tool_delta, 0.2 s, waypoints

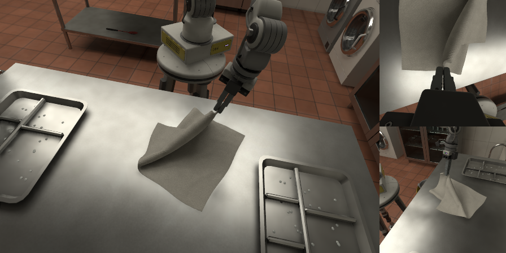R 126 457 470, -21 97 10, -87 -23 44, 2. Camera 577, 7 76 65, 100 -9 0

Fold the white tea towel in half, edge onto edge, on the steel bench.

R500460528496499502498
